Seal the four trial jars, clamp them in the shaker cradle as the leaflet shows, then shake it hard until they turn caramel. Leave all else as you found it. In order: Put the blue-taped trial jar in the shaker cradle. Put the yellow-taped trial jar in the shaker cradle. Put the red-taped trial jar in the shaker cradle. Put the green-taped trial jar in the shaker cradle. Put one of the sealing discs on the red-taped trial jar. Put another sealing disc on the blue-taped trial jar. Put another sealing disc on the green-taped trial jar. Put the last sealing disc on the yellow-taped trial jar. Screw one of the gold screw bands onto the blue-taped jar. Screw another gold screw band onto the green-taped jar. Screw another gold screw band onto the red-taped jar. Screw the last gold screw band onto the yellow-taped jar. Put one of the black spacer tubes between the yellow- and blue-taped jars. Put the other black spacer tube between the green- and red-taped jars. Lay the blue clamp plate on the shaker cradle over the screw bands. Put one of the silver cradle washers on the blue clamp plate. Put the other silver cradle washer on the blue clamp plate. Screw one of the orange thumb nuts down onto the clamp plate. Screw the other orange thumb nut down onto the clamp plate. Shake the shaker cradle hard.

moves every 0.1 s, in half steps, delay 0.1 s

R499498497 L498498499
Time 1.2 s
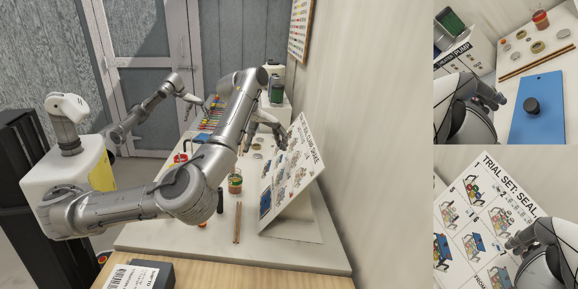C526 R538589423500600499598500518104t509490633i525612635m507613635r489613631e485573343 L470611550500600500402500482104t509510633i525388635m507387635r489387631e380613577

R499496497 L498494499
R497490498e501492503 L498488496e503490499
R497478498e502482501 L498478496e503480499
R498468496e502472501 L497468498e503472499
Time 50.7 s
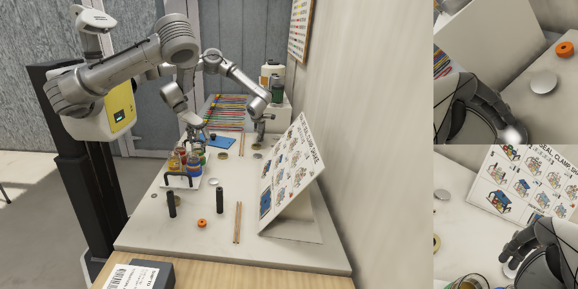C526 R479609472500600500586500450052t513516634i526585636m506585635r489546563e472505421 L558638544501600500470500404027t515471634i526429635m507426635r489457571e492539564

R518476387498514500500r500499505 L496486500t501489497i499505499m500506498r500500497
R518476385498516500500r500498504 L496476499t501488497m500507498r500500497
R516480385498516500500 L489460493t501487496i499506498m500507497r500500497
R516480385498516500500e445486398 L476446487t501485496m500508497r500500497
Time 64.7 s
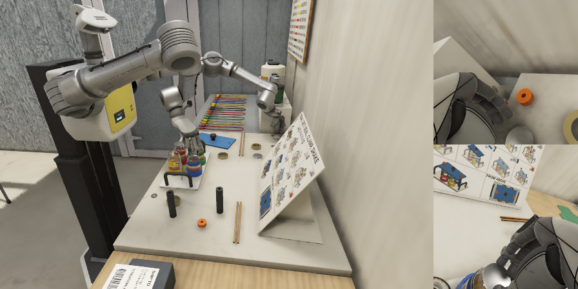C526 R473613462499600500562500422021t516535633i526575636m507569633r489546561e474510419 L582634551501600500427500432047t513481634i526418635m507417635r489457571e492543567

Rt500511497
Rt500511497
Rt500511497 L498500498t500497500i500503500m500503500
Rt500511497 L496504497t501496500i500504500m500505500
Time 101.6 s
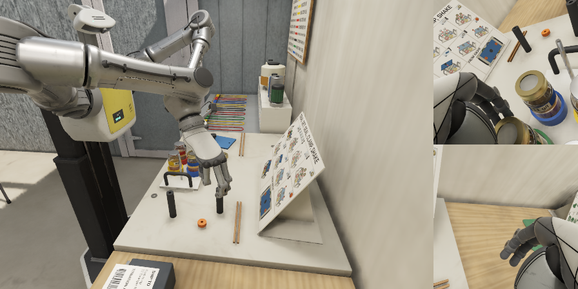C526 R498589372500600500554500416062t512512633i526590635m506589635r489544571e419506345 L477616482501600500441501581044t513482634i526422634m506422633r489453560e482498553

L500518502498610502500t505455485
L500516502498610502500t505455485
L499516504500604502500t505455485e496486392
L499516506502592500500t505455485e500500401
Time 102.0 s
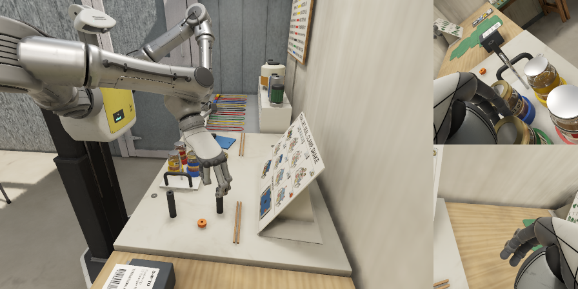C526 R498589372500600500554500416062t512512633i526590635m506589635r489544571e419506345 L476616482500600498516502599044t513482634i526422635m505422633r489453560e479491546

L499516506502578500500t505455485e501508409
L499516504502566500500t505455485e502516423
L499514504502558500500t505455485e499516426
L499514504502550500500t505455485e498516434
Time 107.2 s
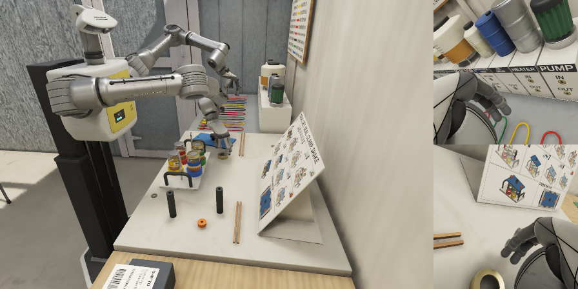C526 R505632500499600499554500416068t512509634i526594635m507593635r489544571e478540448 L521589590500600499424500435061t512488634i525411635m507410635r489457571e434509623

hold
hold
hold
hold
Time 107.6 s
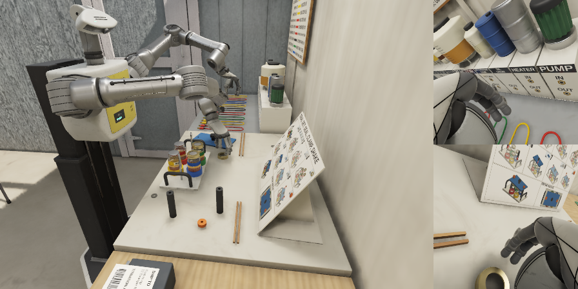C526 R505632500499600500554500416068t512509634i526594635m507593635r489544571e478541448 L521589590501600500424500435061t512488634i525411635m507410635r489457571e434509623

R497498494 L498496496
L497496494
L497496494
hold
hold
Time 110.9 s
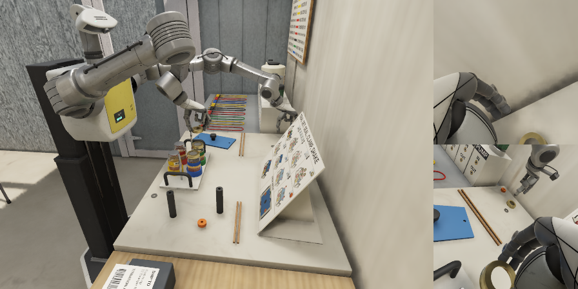C526 R475599491501600499593500537043t514521634i526581635m507580635r489547560e470504409 L589622529500600500400500495069t512492634i525407636m507406636r489457571e492540567

R427514479500406502500t504543485e474498423 L496540500
R433530478502412502500t504543485e481504446
R452544484502438504500t503543485e498522472
R471550492502466504500t503543485e513536490
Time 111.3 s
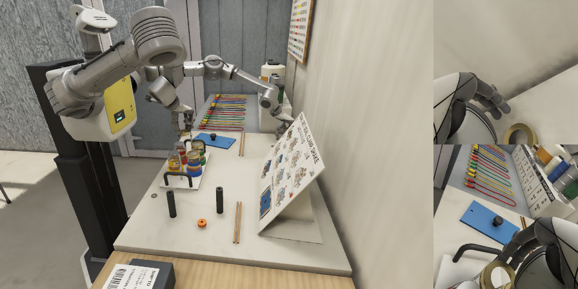C526 R462601487502600499556500583043t514521634i526581635m507580635r489547560e465503395 L589632529500600500400500495069t512492634i525407636m507406636r489457571e492547565

R488536498t503543485
R494516499500496502500t503543485
Rt503543485 L496496499
Rt503543485
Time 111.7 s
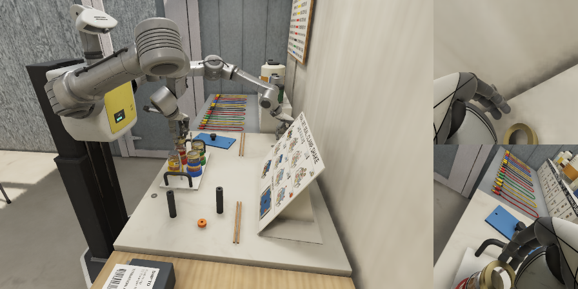C526 R457609485500600500536500593043t514521634i526581635m507580635r489547560e467508394 L589632529500600500400500495069t512492634i525407636m507406636r489457571e492547565

R498498498t503543485
Rt503543485
R499502504493500505500t503543485
R498510512477500511500t503543485
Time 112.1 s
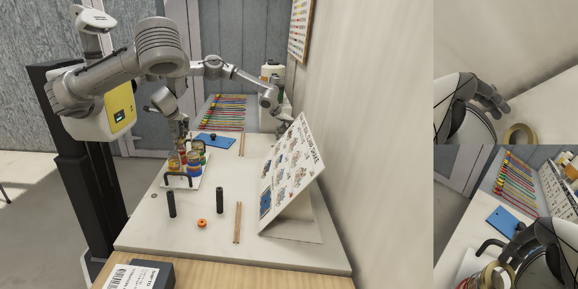C526 R457609485500600500536500593043t514521634i526581635m507580635r489547560e467508394 L589632529500600500400500495069t512492634i525407636m507406636r489457571e492547565

R500512516471502512500t503543485
R500512514475502509500t503543485
R498510502487500506500t503543485
R495506491t503543485
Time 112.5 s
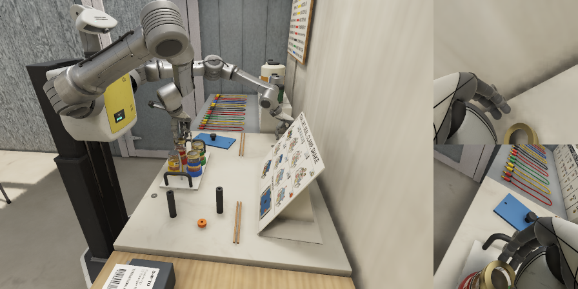C526 R457611487493598483536518591043t514521634i526581635m507580635r489547560e468499410 L589632529500600500400500495069t512492634i525407636m507406636r489457571e492547565

R492504485508500497500t503543485
R492504487517500494500t503543485
R493506493523500491500t503543485
R493510495525500491500t503543485
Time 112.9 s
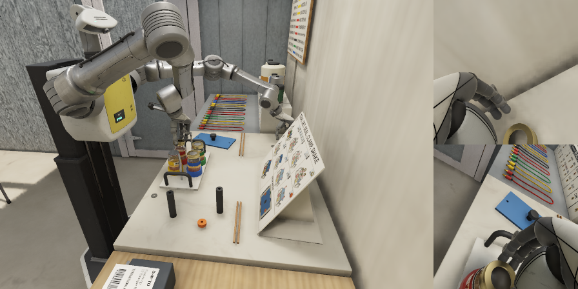C526 R456613486494599487536515592043t514521634i526581635m507580635r489547560e468502406 L589632529500600500400500495069t512492634i525407636m507406636r489457571e492547565

R495508495519500492500t503543485
R498504496t503543484
Rt503543484
Rt503543484
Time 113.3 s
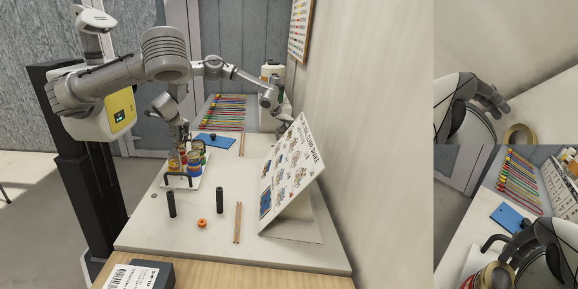C526 R456614485499600500536501593043t514521634i526581635m507579635r489547560e470512395 L589632528500600500400500495069t512492634i525407636m507406636r489457571e492547565

Rt503543484
Rt503543485
R498502498502500500500t503543485
R496508500t503543484
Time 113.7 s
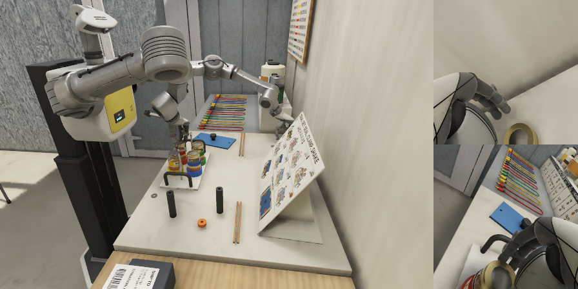C526 R456614486499600499536501593043t514521634i526581635m507579635r489547560e470512395 L589632529500600500400500495069t512492634i525407636m507406636r489457571e492547565

R496516500500508500500t503543484
R496518499498544500500t503543484e520566499
R496516497498586500500t505544484i497478494e534598516
R496514497500610500500t505544484e543610555
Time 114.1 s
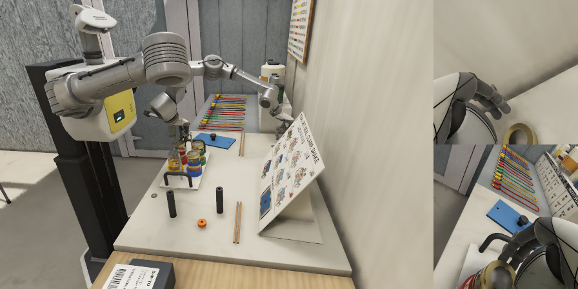C526 R456615486499600500547501588043t514520634i526580635m507579634r489547560e471517395 L589632529500600500400500495069t512492634i525407636m507406636r489457571e492547565

R496514497500614498500t505544484e544596597
R496514497498616498500t505544484e537586622
R494514499498614500500t505544485e524542640
R492514499498614500500t505544485e509488650
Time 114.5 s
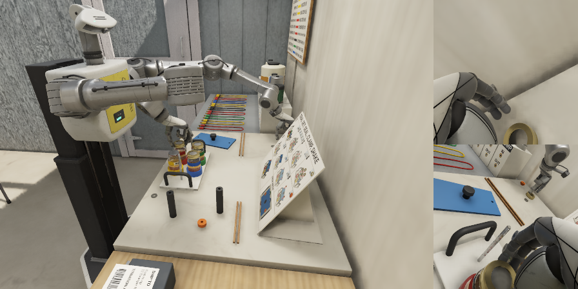C526 R456615485499600502596501528043t514520634i526580635m507579634r489547560e479535411 L589632529500600500400500495069t512492634i525407636m507406636r489457571e492547565

R492514497496614499500t505544485e494450646
R492514499496614500500t505544485e480440628
R494514499496614500500t505544485e481460591
R494514499498614502500t505543485e487486556
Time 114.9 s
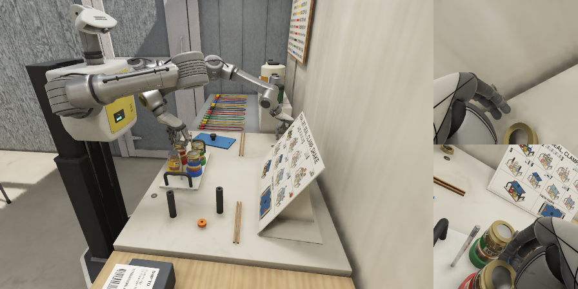C526 R455615485500600502586501450043t514520634i526580635m507579634r489547560e478526439 L589632529500600500400500495069t512492634i525407636m507406636r489457571e492547565

R496514499500614502500t505544485e499520520
R496514499500614502500t505544485
R496514500500614502500t505544485
R496516500500614502500t505544485
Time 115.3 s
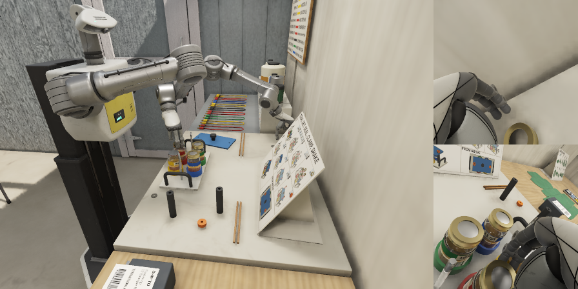C526 R455615485502600501522500403043t514520634i526580635m507579634r489547560e477526444 L589632529500600500400500495069t512492634i525407636m507406636r489457571e492547565

R496516500500614502500t505544485
R496516500502614502500t505544485
R498516500502614500500t505544485
R498516500502614500500t505544485
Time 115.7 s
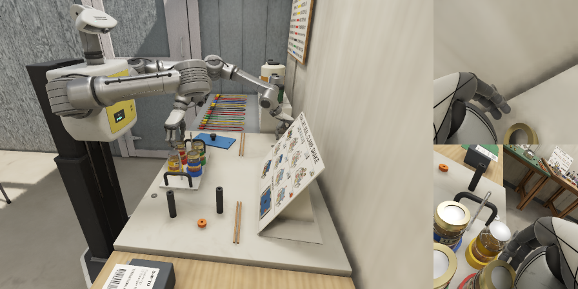C526 R454615485501600499445500417043t514520634i526580635m507578634r489547560e480535434 L589632529500600500400500495069t512492634i525407636m507406636r489457571e492547565

R498518500502614502500t505544484e500532405
R500518500502614502500t505544484e495526396
R502520498502614500500t505544484m499481494e488524391
R502520498502614500500t505544484
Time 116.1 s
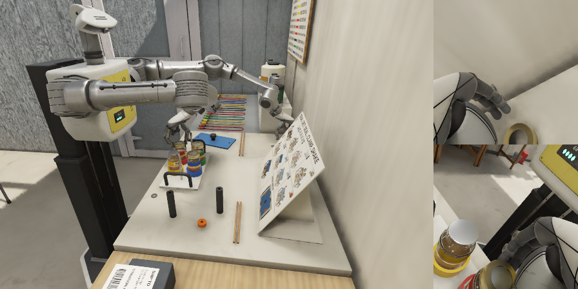C526 R454616486501600499404501473043t514520634i526580635m507578634r489547560e480539416 L589632529500600500400500495069t512492634i525407636m507406636r489457571e492546565

R502520498502610500500t505544484
R500520498502592502500t505544484
R500518496502572502500t505545484i498479495
R498518496502554500500t505545484
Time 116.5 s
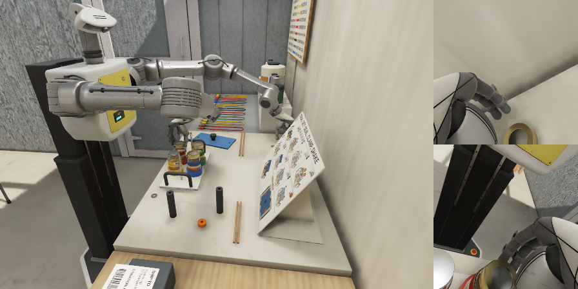C526 R455616487500600498417501555043t513519634i526579634m506577633r489547560e476539397 L589632529500600500400500495069t512492634i525407636m507406636r489457571e492546565

R498516498502544500500t505545484
R498516498500540500500t505545484
R496514497500538500500t505545484
R493512495500534500500t505544484
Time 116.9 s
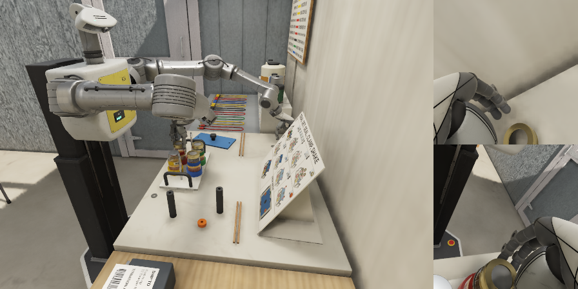C526 R456617487500600499439501579042t513519634i528579634m506576633r489547560e473536390 L589632529500600500400500495069t512492634i525407636m507406636r489457571e492546565

R493512495500532502500t505544484
R494512497500530502500t505545484
R494512497500528500500t505545484
R496512497500524500500t505545484
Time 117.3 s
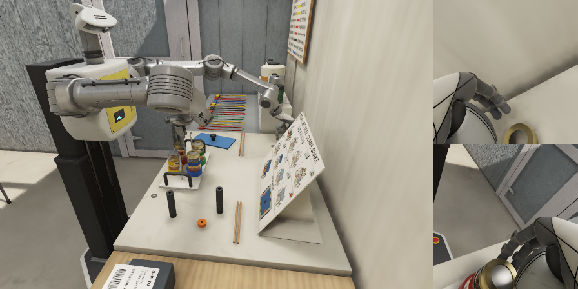C526 R456617486499600499458501591042t513519634i528579635m506576633r489547560e472530388 L589632529500600500400500495069t512492634i525407636m507406636r489457571e492546565

R494512497502522502500t505544484
Rt505544484
R494510497500508500500t505544484
Rt505544485
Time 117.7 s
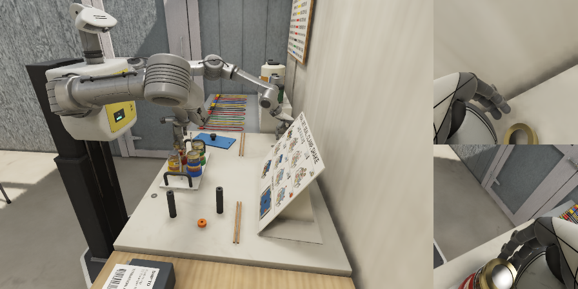C526 R456617486499600500470500595042t514519634i528579635m506576634r489547560e471526388 L589632529500600500400500495069t512492634i525407636m507406636r489457571e492546565

Rt505544485
R494510497t503534491i497484497m500487496 L496500499t500499500m500502500
R494508497t501512498i499495499m500495499 L498510498t501496500i500503500m500505500
R494504497t500499500i500501500m500500501 L498522500
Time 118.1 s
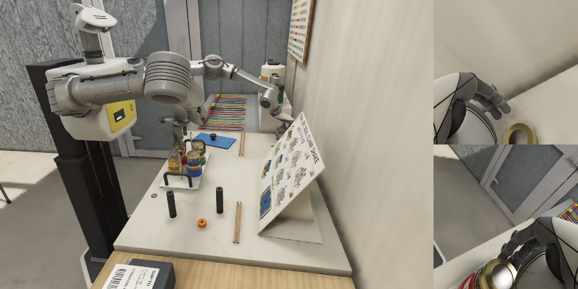C526 R456617486500600500470500595042t513519634i528579635m506576634r489547560e471525389 L589632529500600500400500495069t512492634i525407636m507406636r489457571e492546565

R494500497m500501500 L496526500t501496500i500504500m500505500
R494492497i500501500 L496524500t501496500i500504500m500505500
R496470497t500501500i500501500m500501499 L496518499t501496500i500504500m500506500
R497444490500496500500t500499500i500503500m500503500 L496510499t501496500i500504500m500506500
